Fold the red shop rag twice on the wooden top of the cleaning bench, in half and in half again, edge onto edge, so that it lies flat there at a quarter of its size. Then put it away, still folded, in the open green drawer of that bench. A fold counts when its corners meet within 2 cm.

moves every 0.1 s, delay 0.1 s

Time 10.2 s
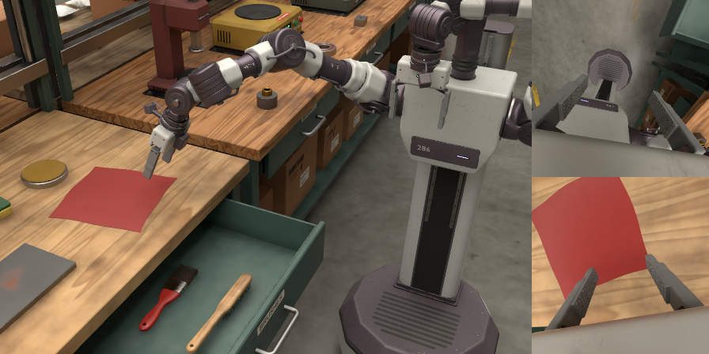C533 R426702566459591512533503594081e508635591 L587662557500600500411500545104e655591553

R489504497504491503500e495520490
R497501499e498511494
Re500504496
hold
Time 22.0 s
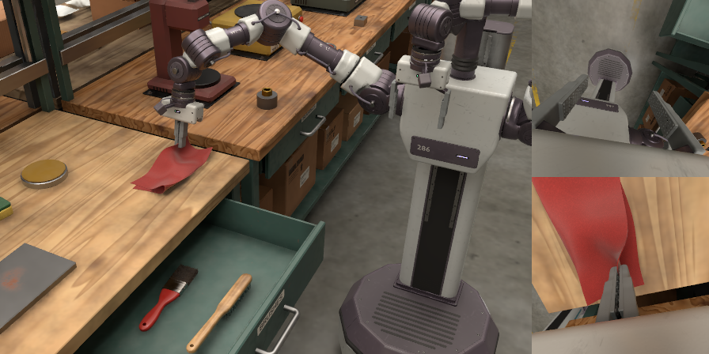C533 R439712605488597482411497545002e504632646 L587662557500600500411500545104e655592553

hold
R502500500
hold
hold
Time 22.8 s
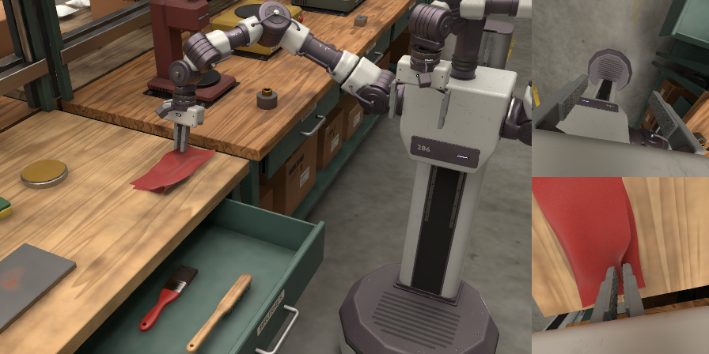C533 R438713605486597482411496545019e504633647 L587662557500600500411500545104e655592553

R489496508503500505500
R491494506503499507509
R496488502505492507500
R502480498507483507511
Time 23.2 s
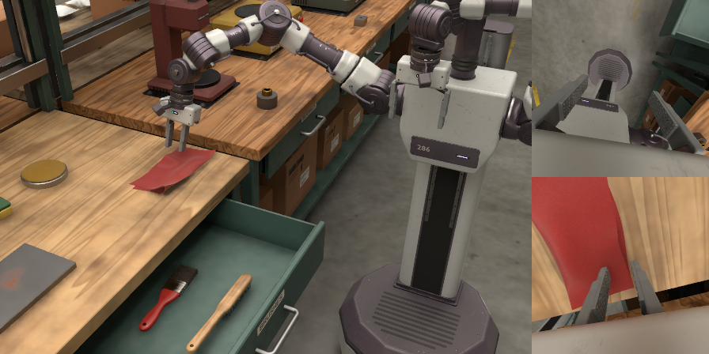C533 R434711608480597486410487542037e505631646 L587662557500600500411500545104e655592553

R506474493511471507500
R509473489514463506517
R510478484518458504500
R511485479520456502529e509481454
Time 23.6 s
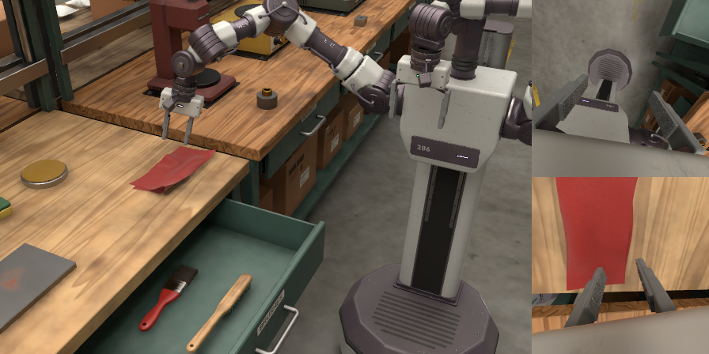C533 R436702604477597493403477496058e509621637 L587662557500600500411500545104e655592553

R511490469522453501500
R511491461523449499537
R513492454523446498500e513495431
R513492451521446497500e505508443
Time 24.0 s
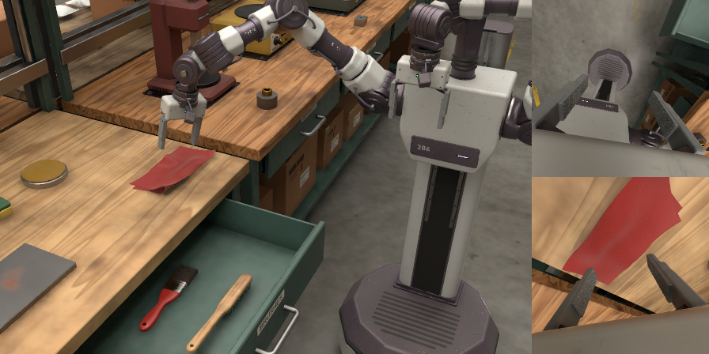C533 R440699590478597508427489433094e514616614 L587662557500600500411500545104e655591553

R511494464514461497500e498513464
R506497484507481498500e495511484
Re497505495
R501499502
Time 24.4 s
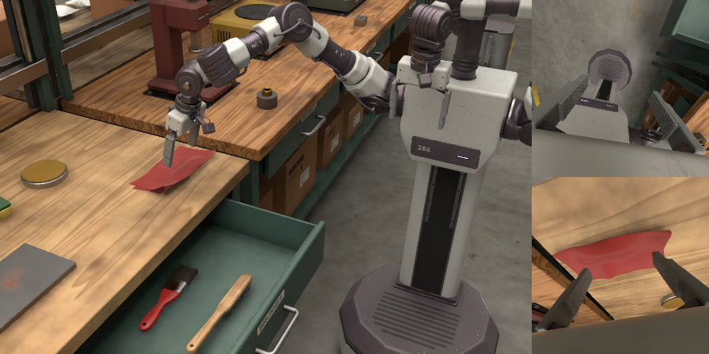C533 R442698581477597513455501411104e513619606 L587662557500600500411500545104e655591553

hold
R502502498
R504512495
R506520494
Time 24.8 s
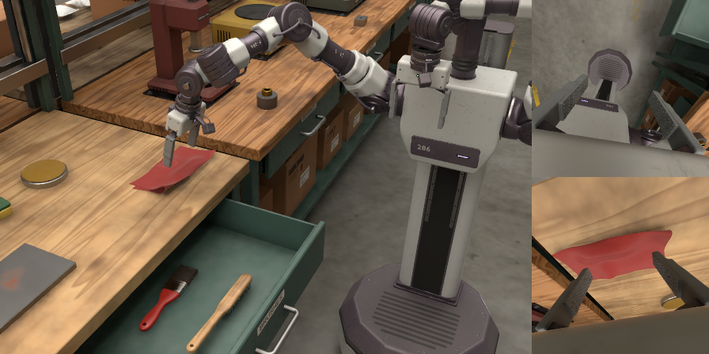C533 R442698580477597512454501411104e513619606 L587662557500600500411500545104e655591553

R507523496
R507519497
R508515497
R510512496
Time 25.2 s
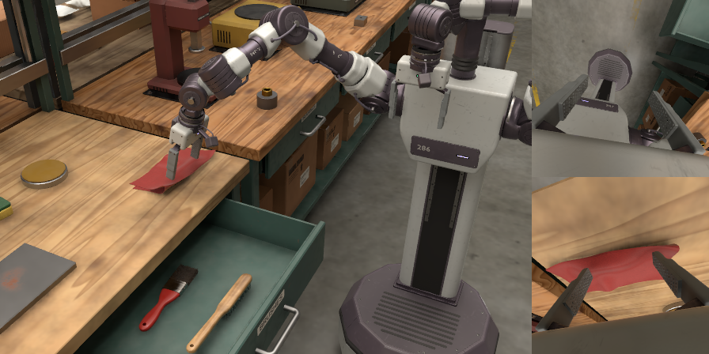C533 R444708578477597513454501411104e511621606 L587662557500600500411500545104e655591553

R510511496
R509511498
R506510499
R504507499
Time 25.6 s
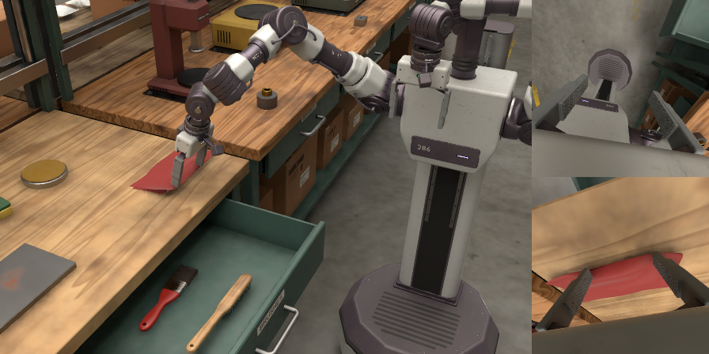C533 R447712577477596513454501411104e511622607 L587662557500600500411500545104e655591553

R503504500
R502498500
R501489501
R499480503500500500496
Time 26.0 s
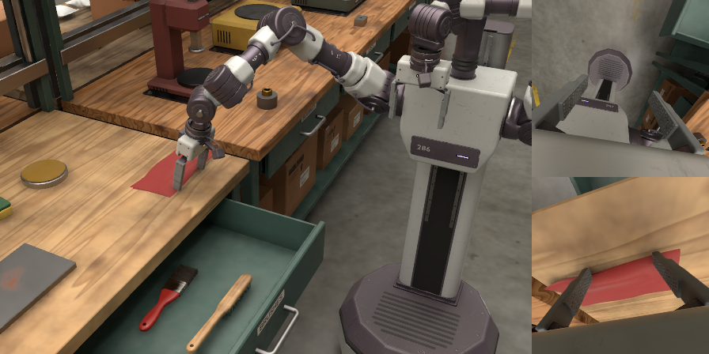C533 R448713577477597512454501411104e510623607 L587662557500600500411500545104e655591553

R498476508
R495475517500500500488
R492474527
R491477529
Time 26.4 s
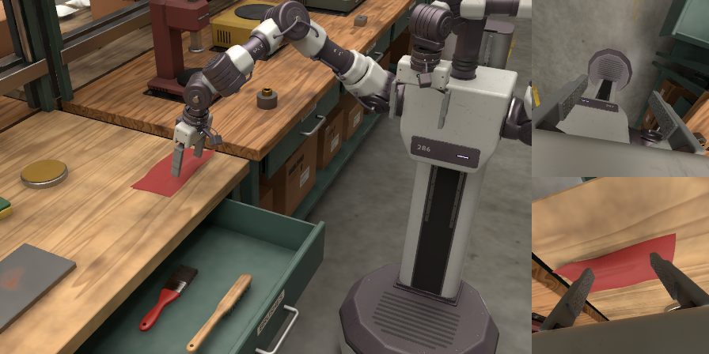C533 R445703582477597512454501411090e513618610 L587662557500600500411500545104e655591553

R495485520
R499494508
hold
hold
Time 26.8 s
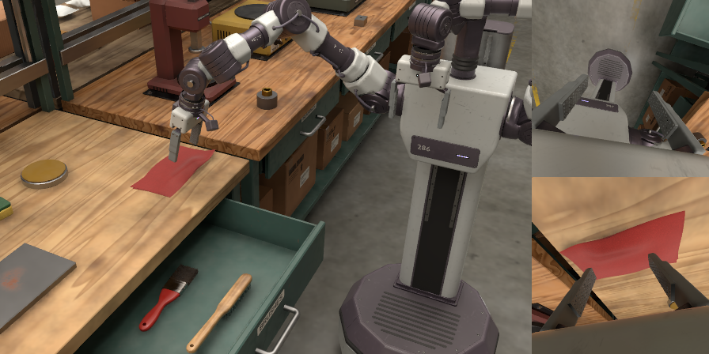C533 R444700587477597512454501411090e513617613 L587662557500600500411500545104e655591553

R497511507500498501500
R493522514500497501500
R491527517499497500500e485516514
R493523512499497500500e487515510
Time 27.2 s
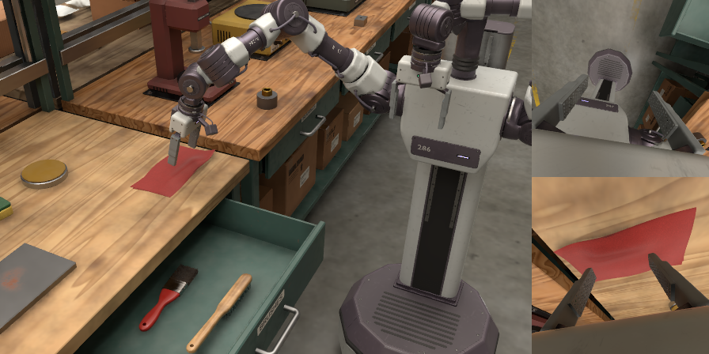C533 R442705590476596512457501410090e512618615 L587662557500600500411500545104e655591553

R497518506e490512506
R501514502e493509501
R502510500e495507499
R503507500500501500500e496506497
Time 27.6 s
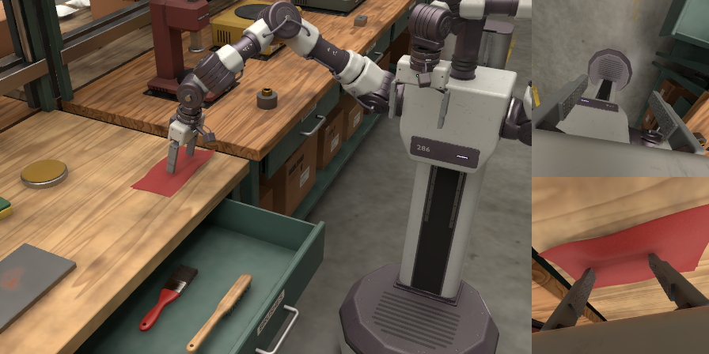C533 R440713592476597511459500409090e508623618 L587662557500600500411500545104e655592554

R503503500500505499500e497505495
R505501499500510499500
R507500498499517498500
R510500496498524497500
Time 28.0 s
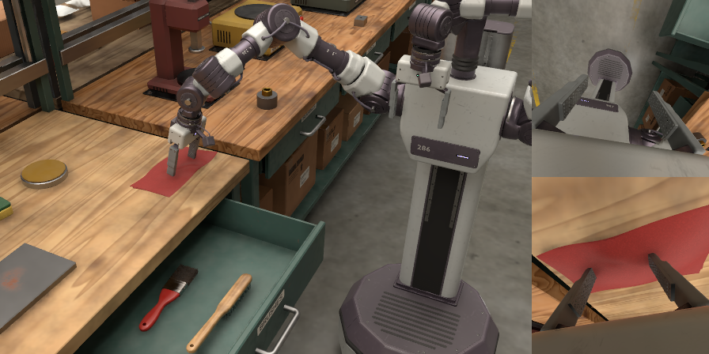C533 R442714592479597513448500414090e507624616 L587662557500600500411500545104e655591553

R513501495496532496500
R515501495495538496500
R517501494494544496500
R518501493494547496500
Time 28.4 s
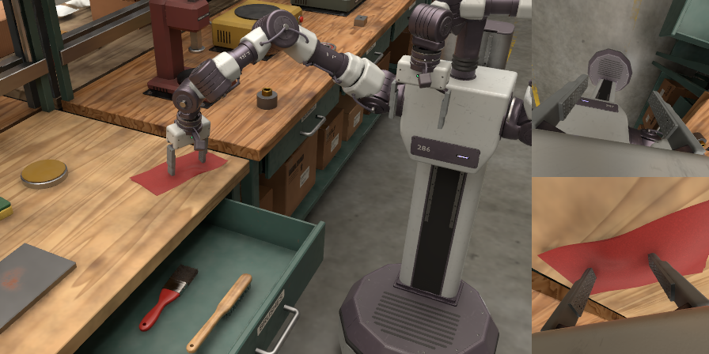C533 R446714590491598514415500447090e506627612 L587662557500600500411500545104e655592553

R519501492493549497500
R519501493492549498500
R518501494492546500500
R516501495493542501500e495502522
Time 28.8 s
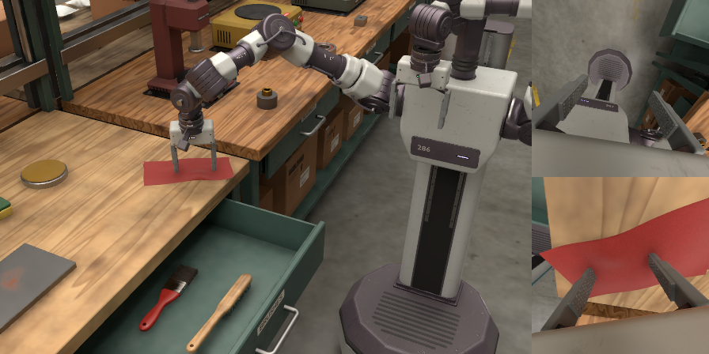C533 R453714587501600507400500507090e503630616 L587662557500600500411500545104e655592553

R514501495495536501500e498500519
R512500495496529501500e498501516
R509500496497521501500e498502513
R506500498498514501500e500500509
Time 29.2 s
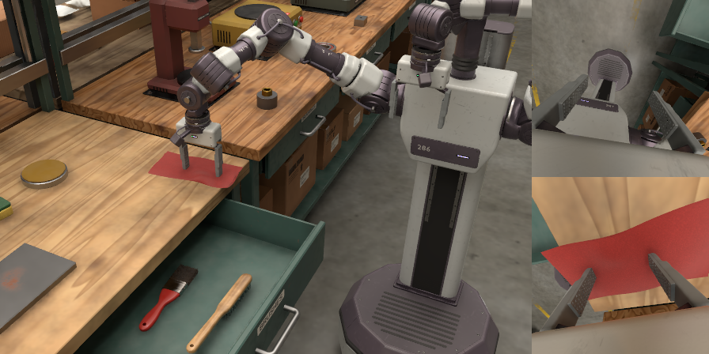C533 R456714585501600502409500542090e503630622 L587662557500600500411500545104e655592553

R504496499499508501500e502496503
R503491500500503500495e505493497
R505483498501500500500
R508477498504499501488
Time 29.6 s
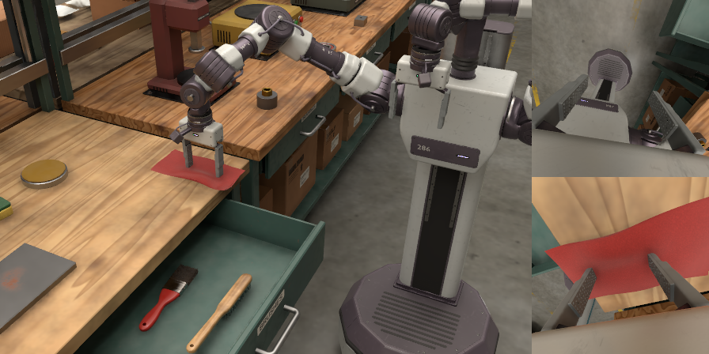C533 R457713584501600501414500551085e504628624 L587662557500600500411500545104e655591553

R513476497507498504500
R516479496508497508489
R522485493506496515500
R527490491502494521492
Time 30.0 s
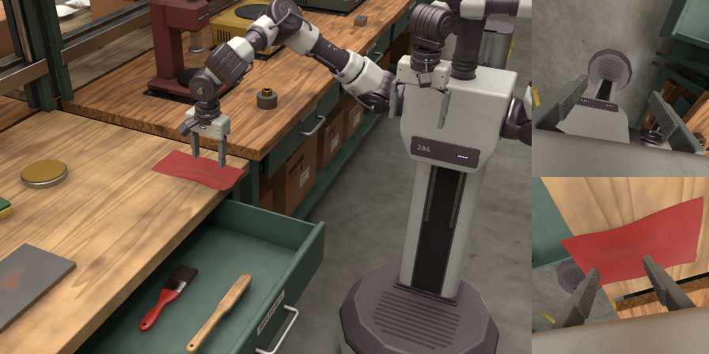C533 R463704582491599510413487547069e510620621 L587662557500600500411500545104e655591553

R531495490496493524500
R531496489493493524500
R527499488495494524500
R522501489501495526500
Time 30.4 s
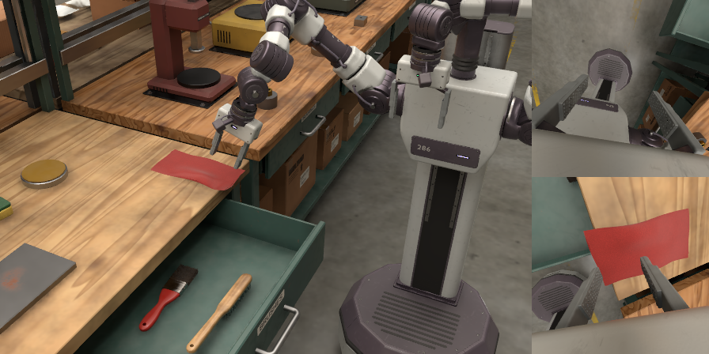C533 R472703578463593503416465542064e512616630 L587662557500600500411500545104e655591553

R517504491507496530500
R514504494510497531500e513498426
R510503496507498522500e503509444
R505501498e496511474
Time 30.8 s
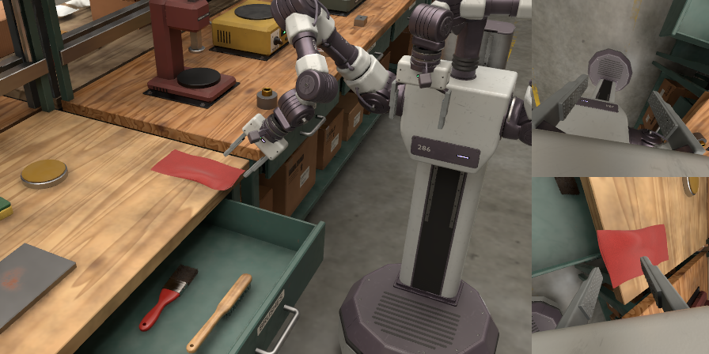C533 R479705575429570508436431532064e518613608 L588662556500600500411500545104e655592554

R500499502500500502500
hold
hold
R501511500
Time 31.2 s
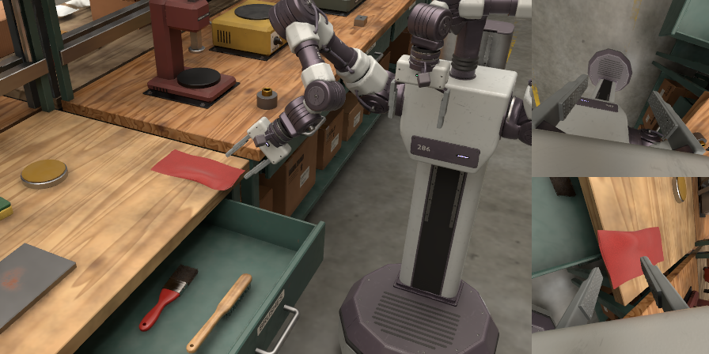C533 R479705575428569508437430532064e518614607 L587662557500600500411500546104e655591554

R499523500
R496528503
R493522504
R490514507
